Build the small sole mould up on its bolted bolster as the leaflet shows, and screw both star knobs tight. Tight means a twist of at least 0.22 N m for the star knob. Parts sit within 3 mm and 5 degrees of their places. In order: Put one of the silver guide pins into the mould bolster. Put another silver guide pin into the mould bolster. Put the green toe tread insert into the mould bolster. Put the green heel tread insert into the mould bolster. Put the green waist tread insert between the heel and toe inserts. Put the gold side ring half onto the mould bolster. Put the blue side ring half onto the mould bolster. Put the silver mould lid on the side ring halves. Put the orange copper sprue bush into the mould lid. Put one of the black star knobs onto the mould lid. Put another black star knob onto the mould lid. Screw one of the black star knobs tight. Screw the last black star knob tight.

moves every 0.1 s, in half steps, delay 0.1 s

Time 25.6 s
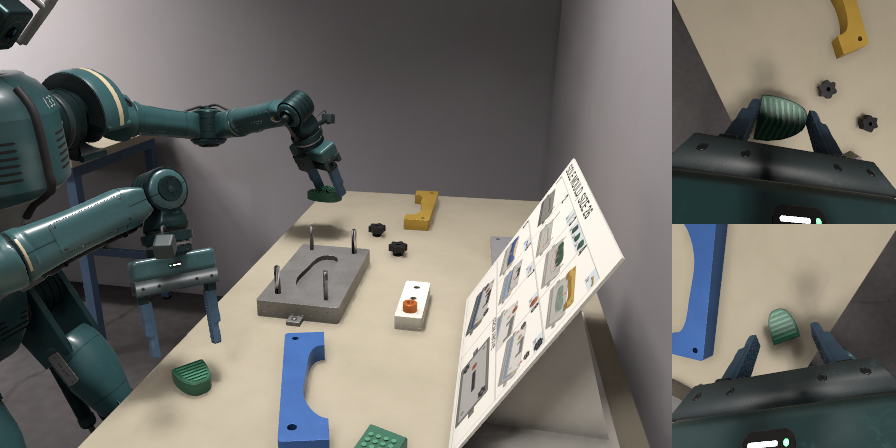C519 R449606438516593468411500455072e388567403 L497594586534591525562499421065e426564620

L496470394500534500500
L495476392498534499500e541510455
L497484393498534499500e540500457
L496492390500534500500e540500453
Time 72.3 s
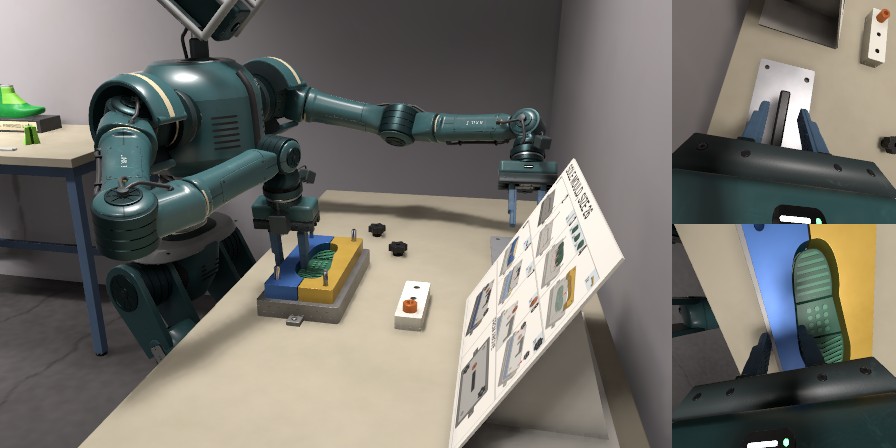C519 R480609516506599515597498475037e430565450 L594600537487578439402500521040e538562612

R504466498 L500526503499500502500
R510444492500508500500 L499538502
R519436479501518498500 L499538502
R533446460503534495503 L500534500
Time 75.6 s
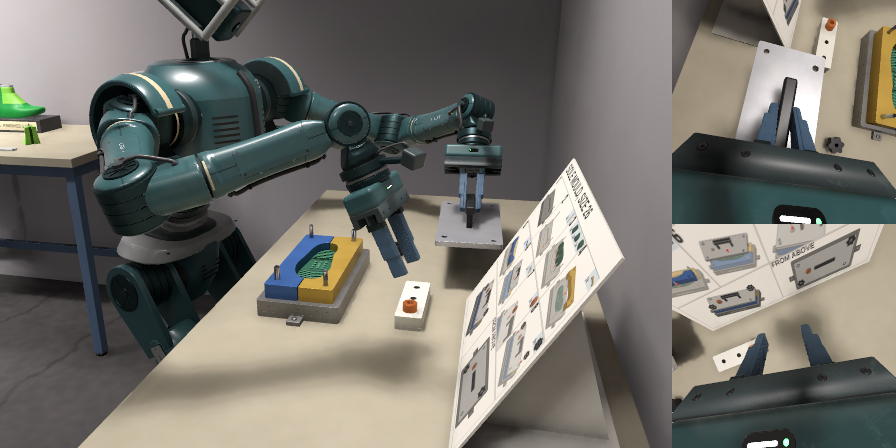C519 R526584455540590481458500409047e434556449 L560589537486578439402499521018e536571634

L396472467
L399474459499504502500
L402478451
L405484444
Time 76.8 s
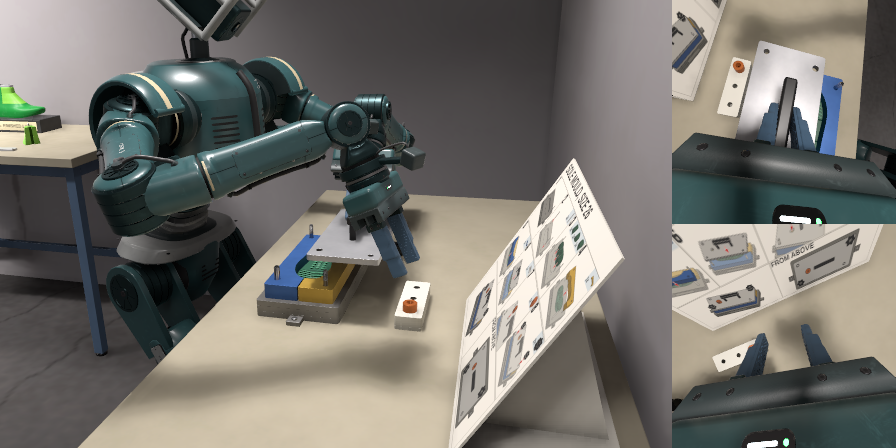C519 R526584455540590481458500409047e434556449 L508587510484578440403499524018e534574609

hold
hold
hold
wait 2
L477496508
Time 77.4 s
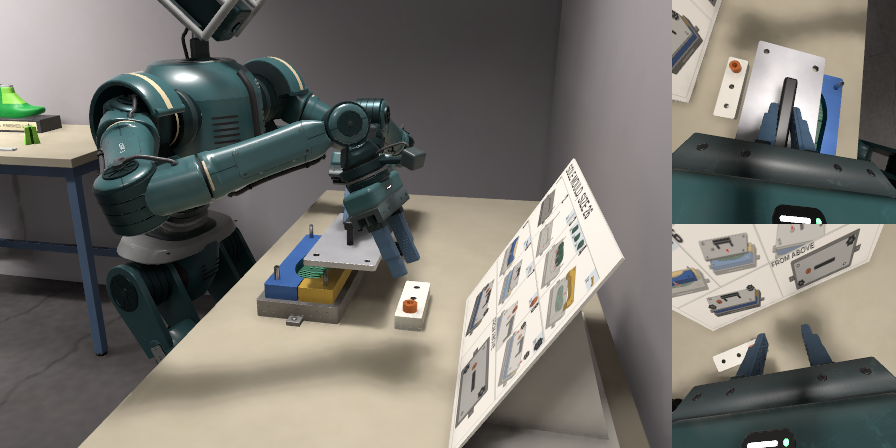C519 R526584455540590481458500409047e434556449 L508587509483578440403499525018e534574608

L455498512498500499500
L441500515
L441500515497500500500
L444498514
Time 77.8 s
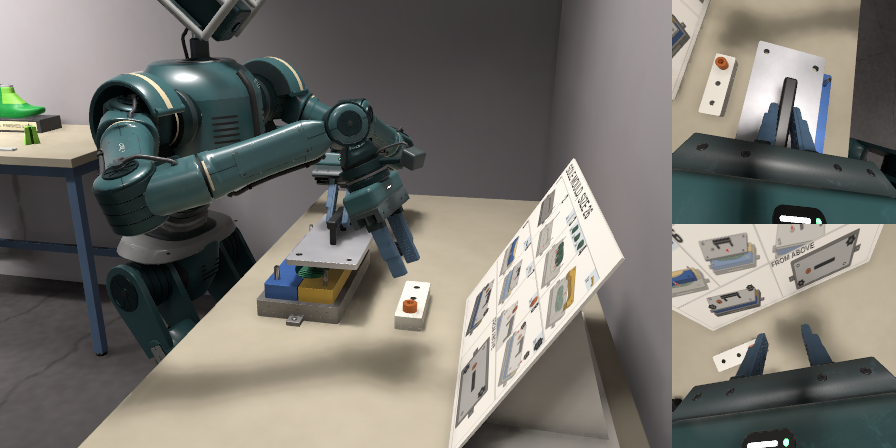C519 R526584455540590481458500409047e434556449 L499588511484578440403499525018e533575608

L449498513
L470498508
hold
L502502501
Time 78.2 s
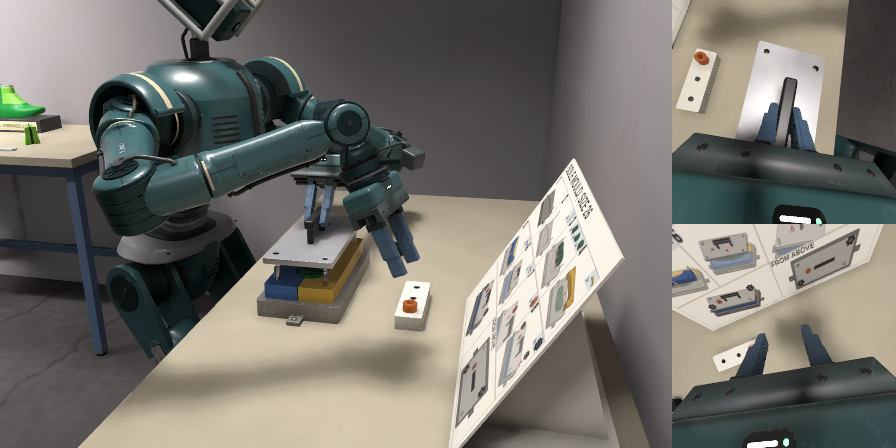C519 R526584455540590481458500409047e434556449 L491589514484578439403499525018e532577607

L502506501
L499510502
L499510502
L499510502
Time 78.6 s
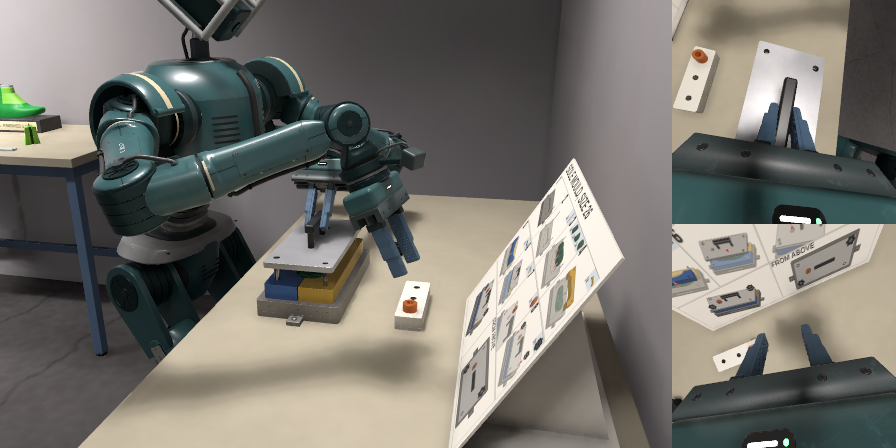C519 R526584455540590481458500409047e434556449 L491591514484578439403499525018e532578607

L502508501
L502504501
hold
hold
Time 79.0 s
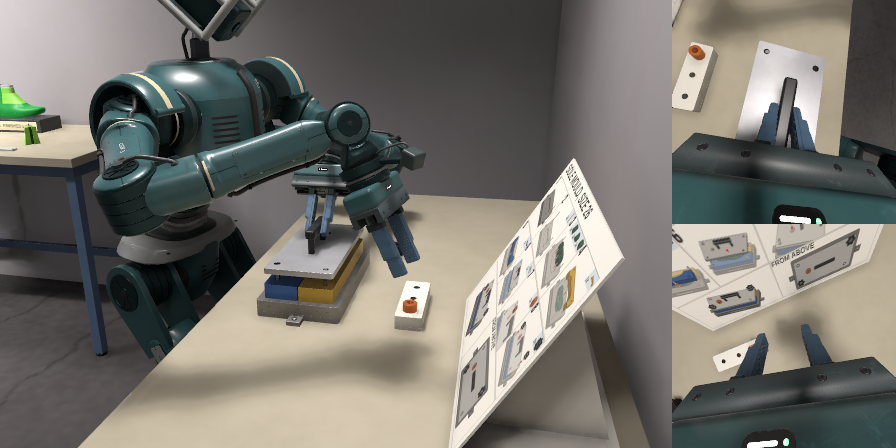C519 R526584455540590481458500409047e434556449 L491593514484578439403499525018e531579608

hold
hold
L499494502
hold
L497494500
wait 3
L500504503
L499514502
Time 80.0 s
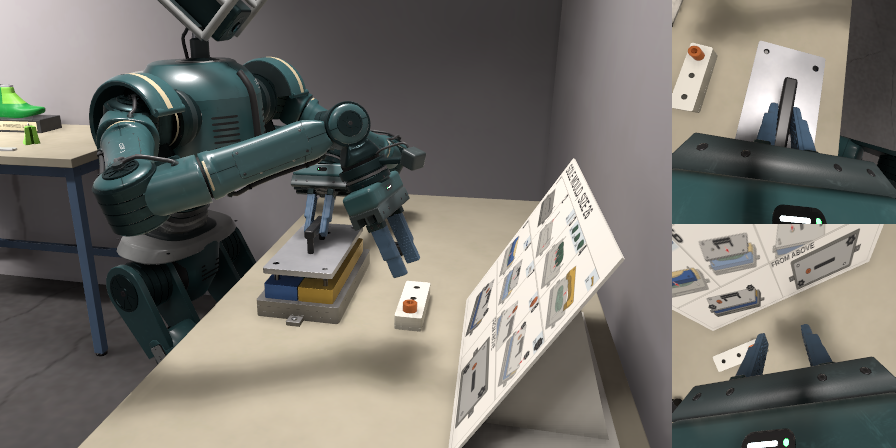C519 R526584455540590481458500409047e434556449 L491593513484578439403499525018e531579608

L499520502
L500516500
L500512503
L500510500504498501500
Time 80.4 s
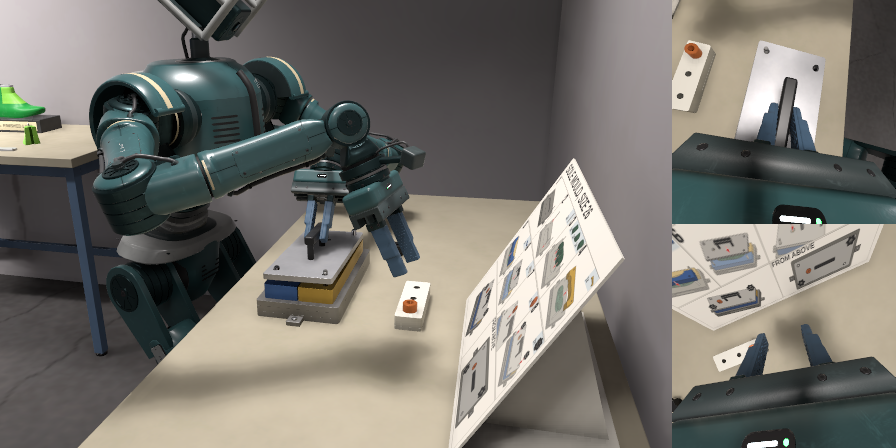C519 R526584455540590481458500409047e434556449 L490596514484576437403500525018e531581610

L500508500
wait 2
L500502500502498501500
L502498501500500500500
L504496501
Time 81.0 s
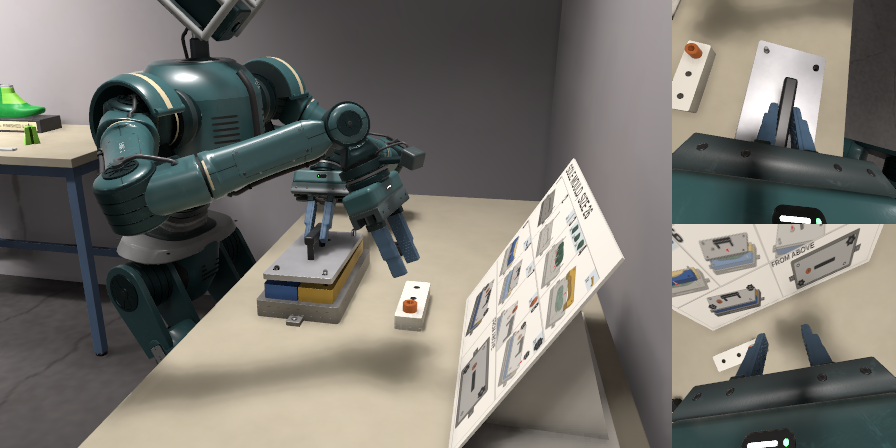C519 R526584455540590481458500409047e434556449 L490596514484576437403500525018e531581610

hold
L500496503
L495494504498500499500
L496494499
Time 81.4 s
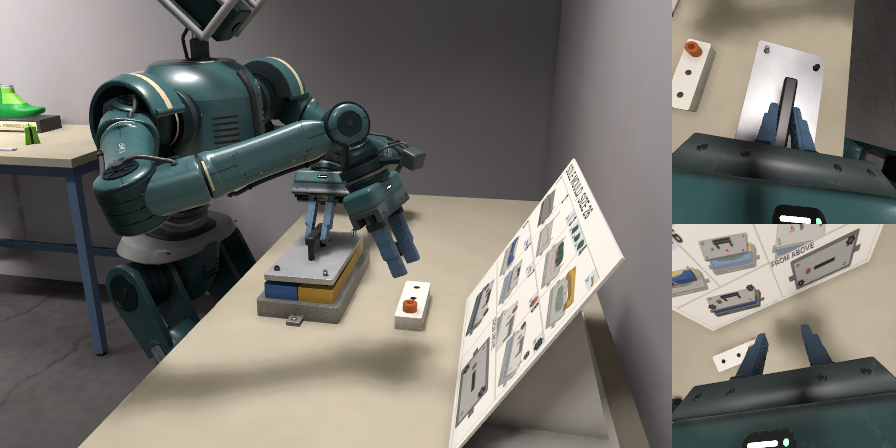C519 R526584455540590481458500409047e434556449 L490596514484577438403500525018e531581610

L502496494
L503496500
L501494506
L498494503
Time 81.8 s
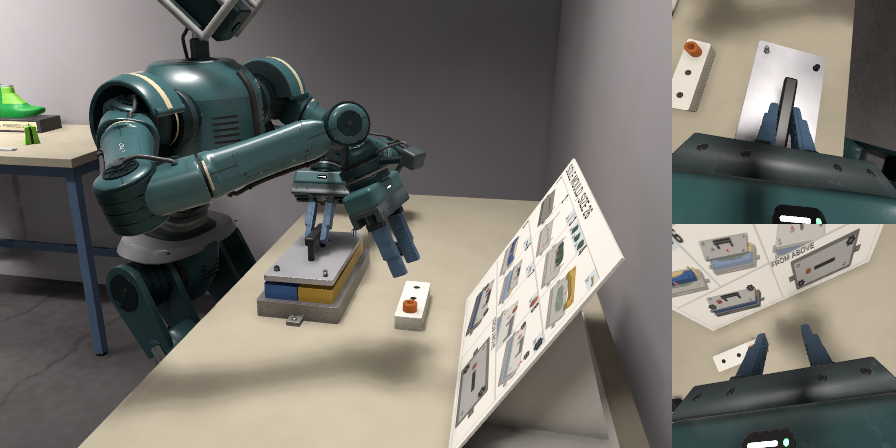C519 R526584455540590481458500409047e434556449 L491596514484577438403500524018e531581610

L494496498
hold
L500496500500500500500
L502500501502500501500
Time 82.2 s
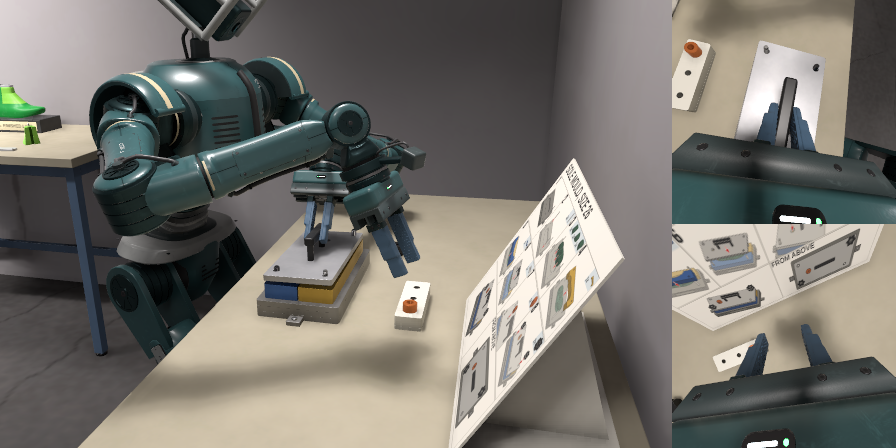C519 R526584455540590481458500409047e434556449 L490596514485577438403500525018e531581610

L502504501503500502500
hold
hold
hold
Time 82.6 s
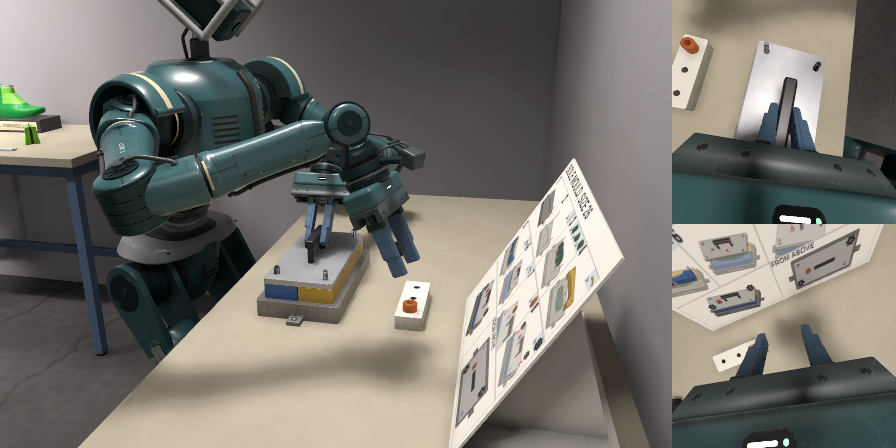C519 R526584455540590481458500409047e434556449 L491597514484578440403499525018e531581609

hold
hold
L500502500500500500511
hold
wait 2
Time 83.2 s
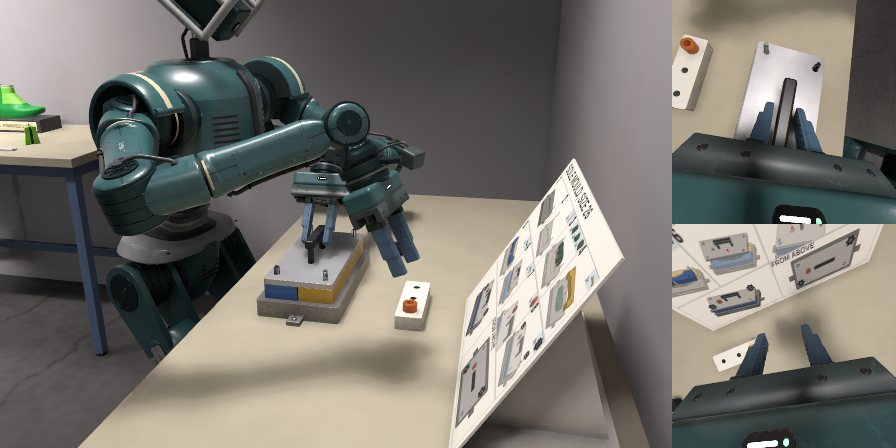C519 R526584455540590481458500409047e434556449 L490597513484578440403499525029e531581609

R502506514 L500482500
R508518537 L500446500
R512528560 L507424507500496500500
R515534574500500503500 L518428523502488501500
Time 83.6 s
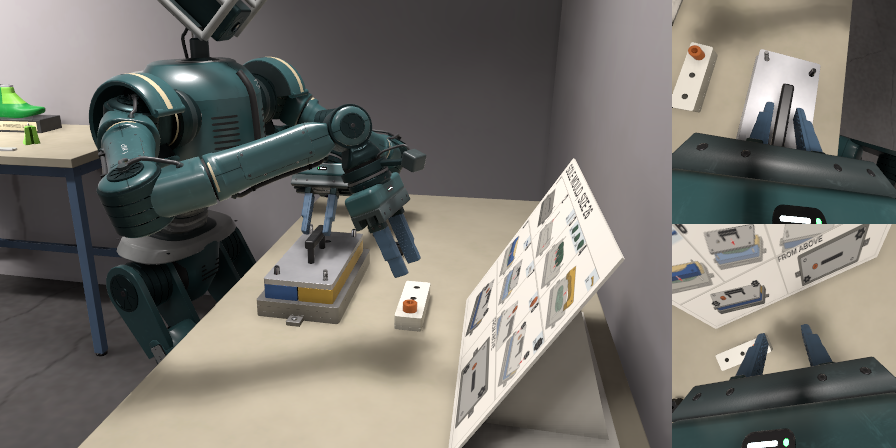C519 R527587460540590481458500409047e435557450 L491590514484578440403499524029e531579608

R514538578 L538452546504478501505
R515540574 L560480568506468502500
R512546557500498500500 L571496584507462505507
R506548533 L575502589508460506500
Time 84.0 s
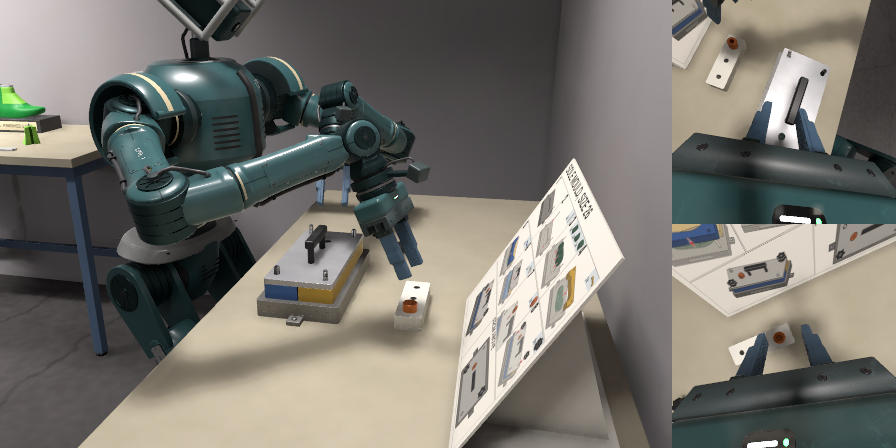C519 R531596476539590481458499409047e443562454 L502582527496580440400497502036e536573618

R501540513 L573502588509460504503
L575504589509458504500
R500504500 L574504590508458503503
L574504590508460503500
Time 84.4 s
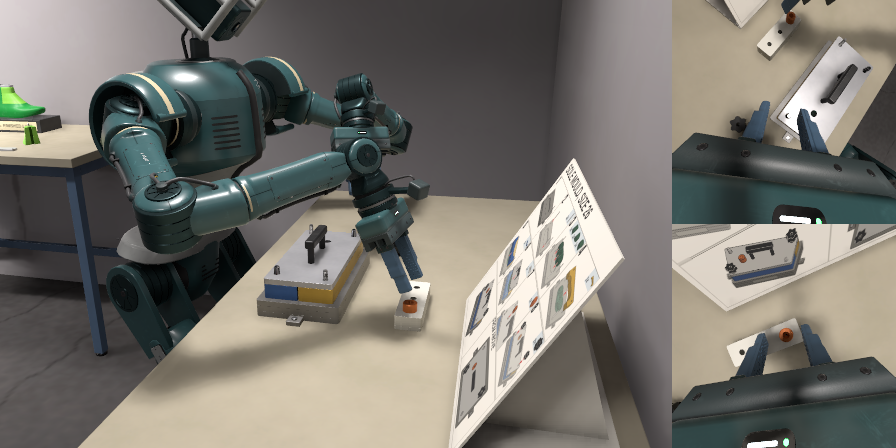C519 R531601478539590482458500409047e443565455 L516583543509583445403495476042e536571632

R500500500 L572502589509460504504
L572502592509458504500
L572502592509458504503
L572504592508460503500
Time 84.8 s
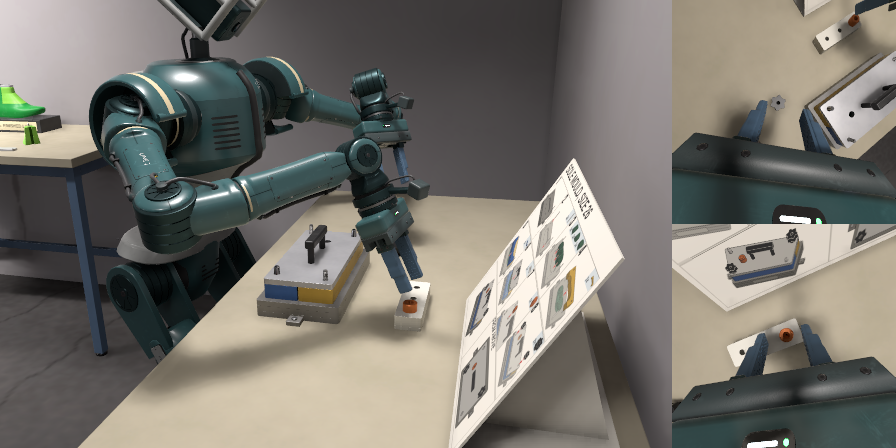C519 R531601478539590482458500409047e443565455 L534583564523587457417495445049e531567655

L572502592508460503503
L571502594509460504500
L570502592509458504503
L569504590508460503500
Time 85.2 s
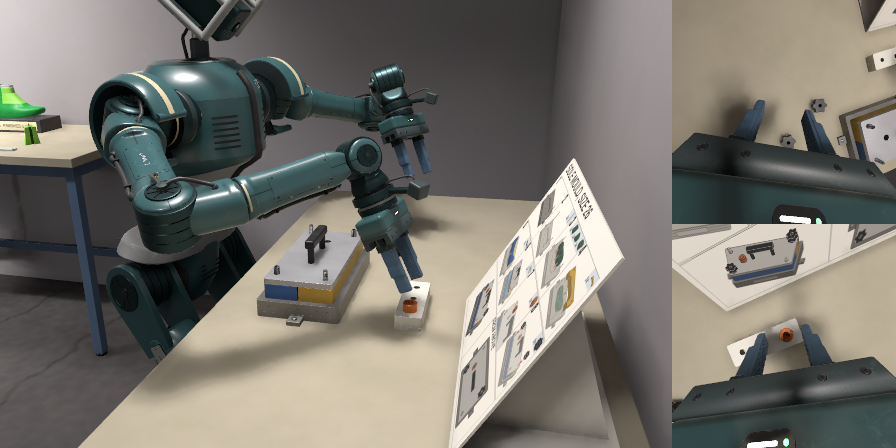C519 R531601478539590482458500409047e443565455 L547584581530590468433496426055e526563666

L567502589508460503503
L563502585508462503500
L546500564506472502500
L523500530
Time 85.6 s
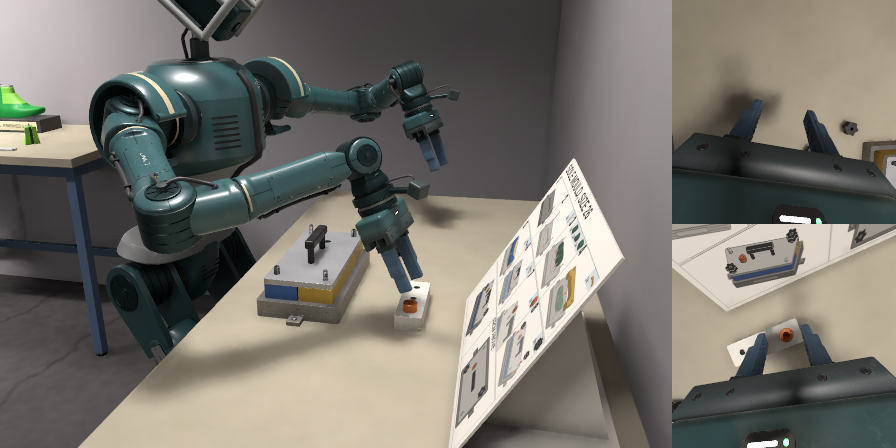C519 R531601478539590482458500409047e443565455 L562584600536592483458499409058e520558676

hold
hold
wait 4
L501502498
hold
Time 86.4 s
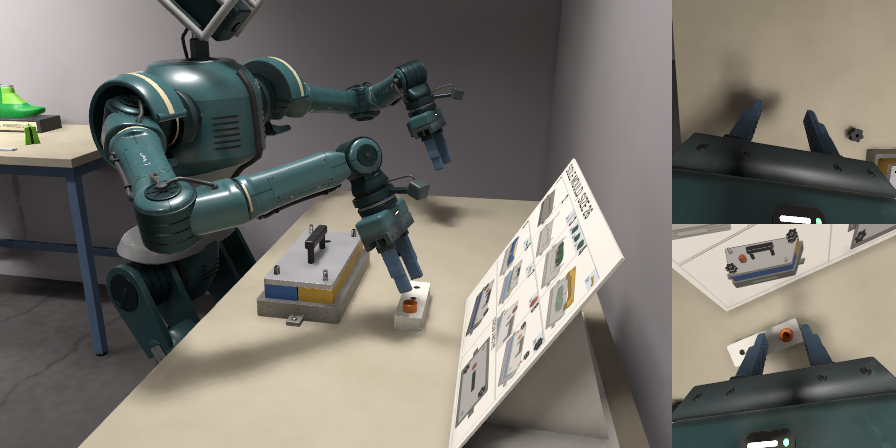C519 R531601478539590482458500409047e443565455 L563584601536592484459500409058e520558676

hold
hold
R502522501502500501500
R503542500
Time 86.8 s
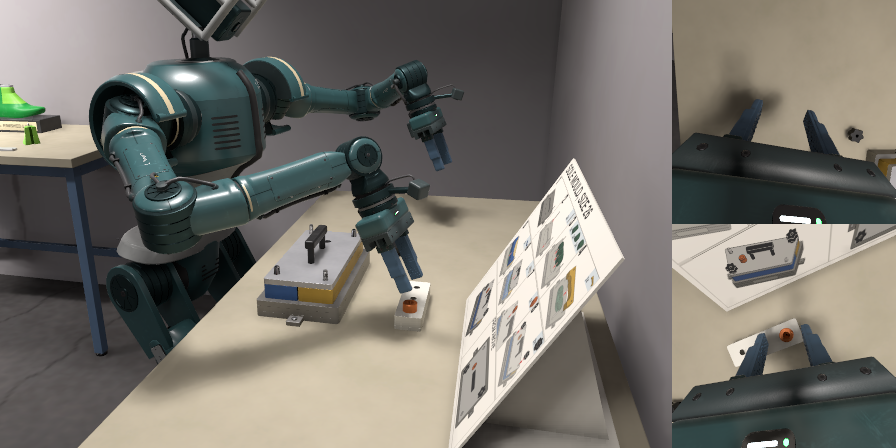C519 R531602478539590482458500409047e443565455 L563584600536592484459500409058e520558676

R501550498 L500500500
R501540498
R499524502
R500508500
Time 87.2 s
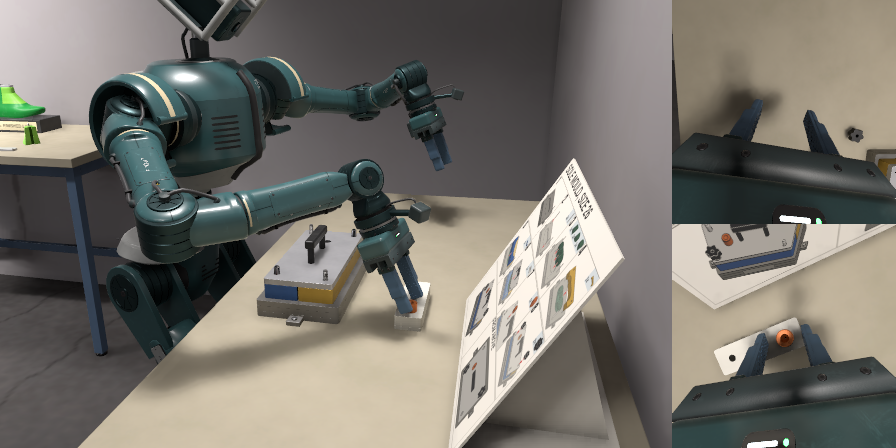C519 R532611478539591482458500409047e443568456 L563584600536592484459500409058e520558676

hold
R498500499500500500460
R500500500500500500460
R500500500500500500460
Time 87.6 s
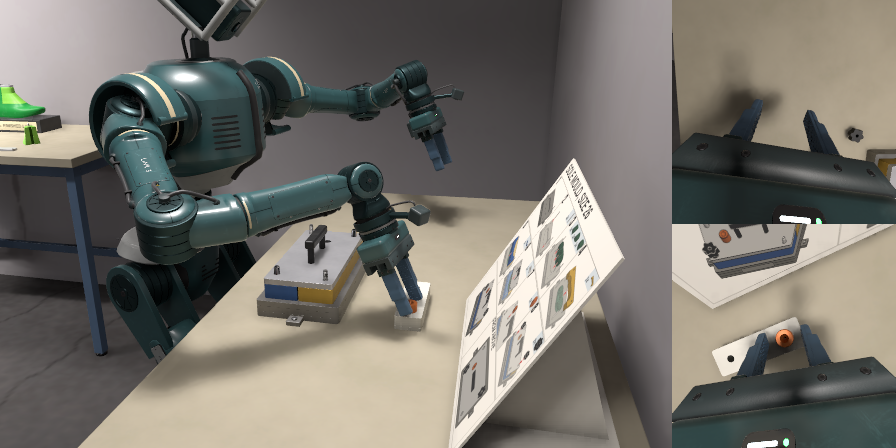C519 R531611478539591482458500409041e442569456 L563584600536592484459500409058e520558676

R500500500500500500463
hold
hold
hold
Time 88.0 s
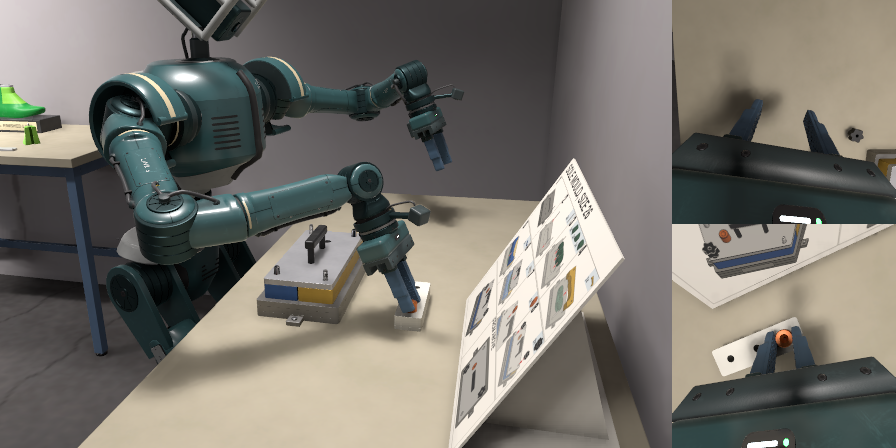C519 R531611478539591482458500409022e442569456 L563584600536592484459500409058e520558676

hold
R500492500
R500482500
R500466500
R499454504500496500500
R499448526500482500500e508472496
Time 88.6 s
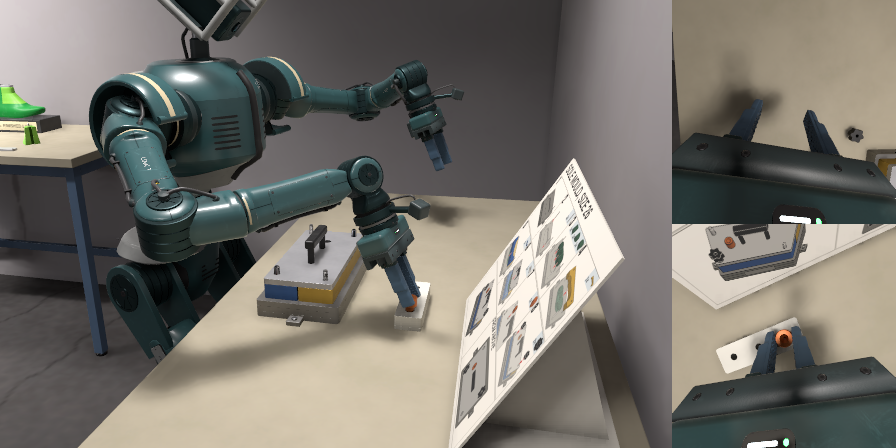C519 R531608478539591482458500409022e443567455 L563584600536592484459500409058e520558676

R498452552499464502500
R493460576500446500500
R490466588500436500500
R486470590500434500500
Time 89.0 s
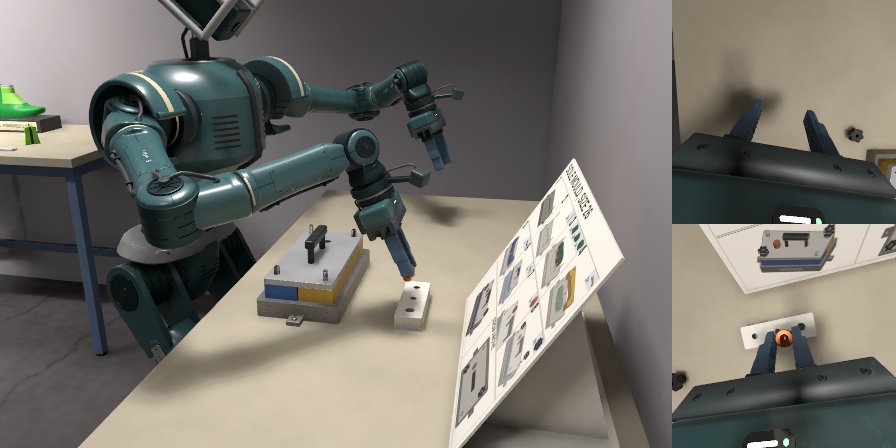C519 R530597490542591494487499401022e445562455 L563584600536592484459500409058e520558676

R481472589500434500500
R473476584502434501500
R464480580502432501500
R453486574500432500500
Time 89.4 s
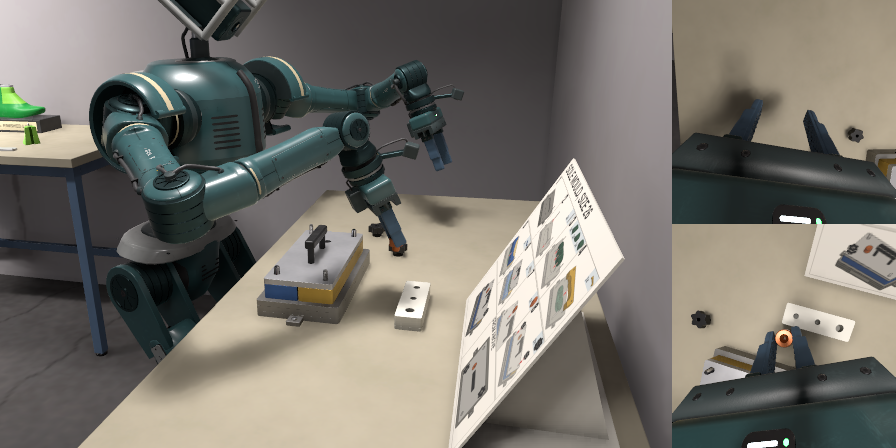C519 R526592508539591514535499406022e447561456 L563584600536592484459500409058e520558676

R442492569500434500500
R432498560502434501500
R423502554502432501500
R418506550500432500500
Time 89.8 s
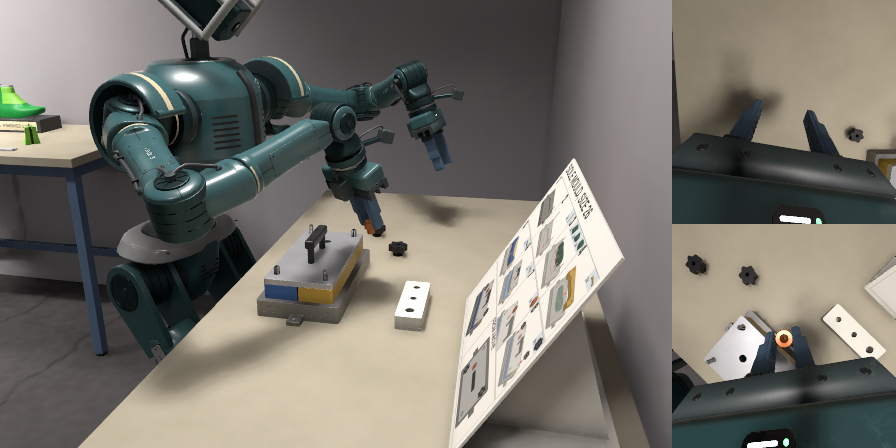C519 R515591521530591529571499430022e446561456 L563584600536592484459500409058e520558676

R418510548500436500500
R433526536502450501500
R454538524502466501500
R476528513500482500500
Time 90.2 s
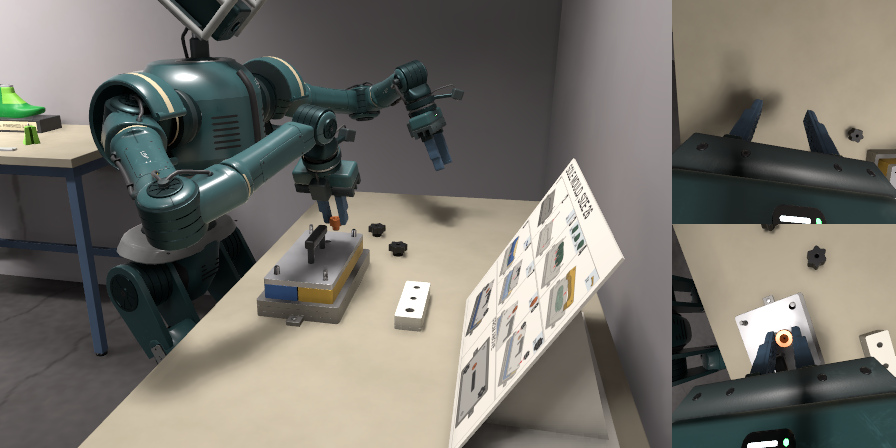C519 R500593531514591539594499467022e444564455 L563584600536592484459500409058e520558676

R492510504
hold
hold
hold
hold
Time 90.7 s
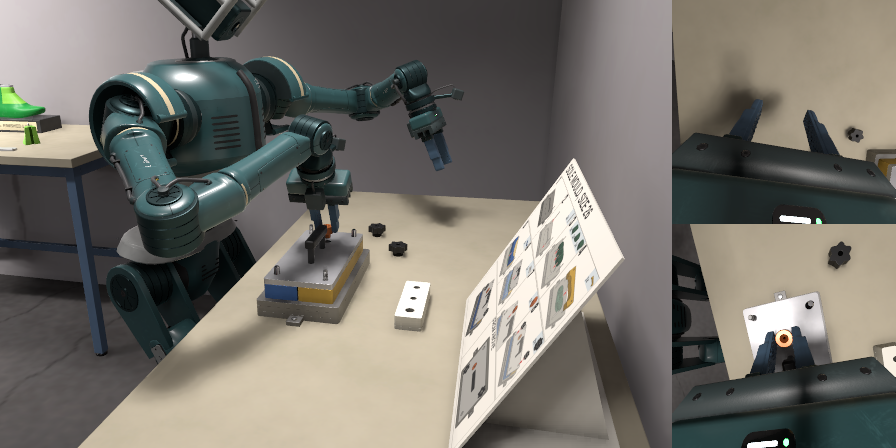C519 R497597533511591540597499475022e443566455 L563584600536592484459500409058e520558676

hold
R501502498
R500506497
R500512497
R500516500
R500518500
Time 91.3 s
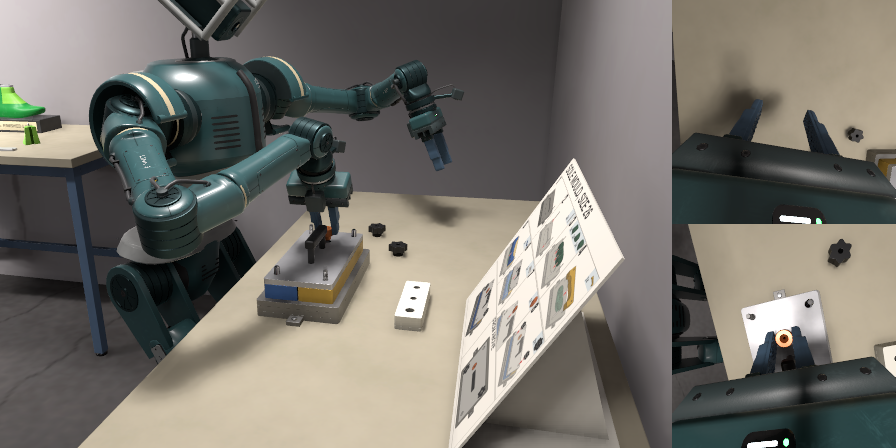C519 R497599532511591540597499475022e442567455 L563584600536592484459500409058e520558676

R500516500
R500510500
R500504500
hold
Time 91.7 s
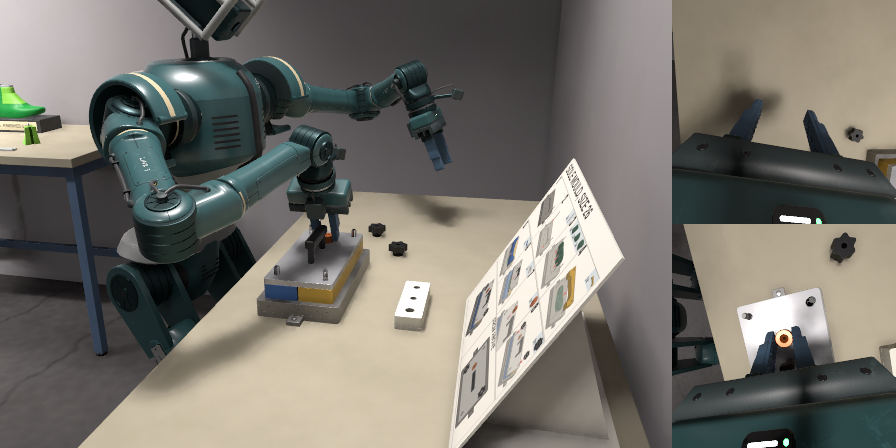C519 R497601532511591540597499475022e442568455 L563584600536592484459500409058e520558676

hold
hold
R500502500500500500511
hold
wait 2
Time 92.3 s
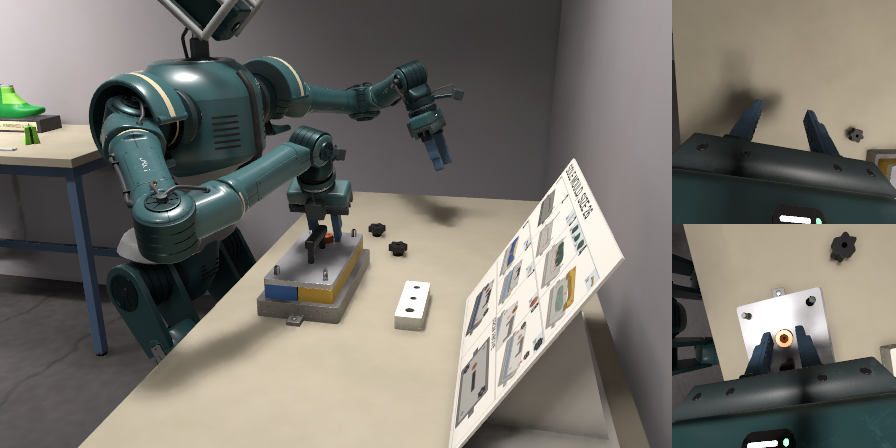C519 R497602532511591540597499475033e442568455 L563584600536592484459500409058e520558676

R500488500
R500466500
R507448505497494500500
R518442513494482501500
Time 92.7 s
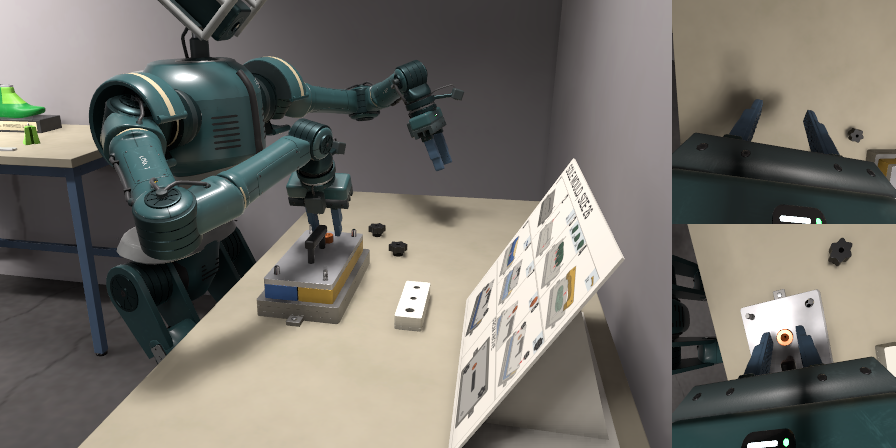C519 R497597532511591540597499475033e442567455 L563584600536592484459500409058e520558676

R534452521490466500506
R547472530484452499500
R556490539480442498510
R559502538479438495500
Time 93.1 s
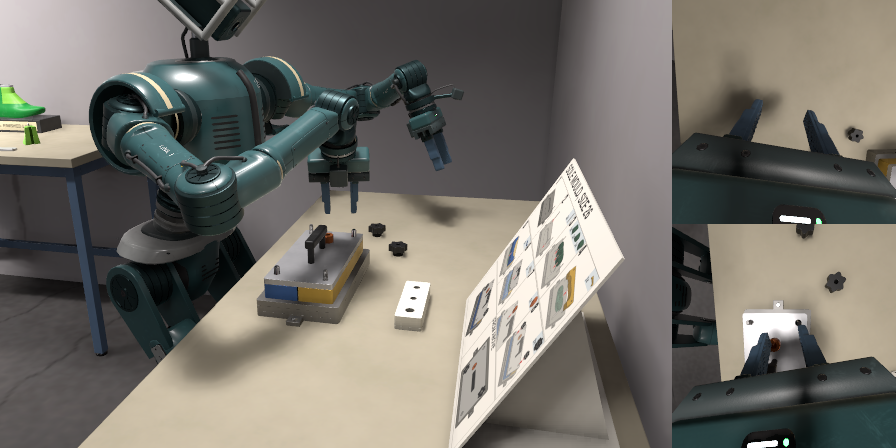C519 R504589537501594533600498502043e456561462 L563584600536592484459500409058e520558676

R560508537480438493504
R558516536481438492500
R558524536482438490505
R558532536483438486500
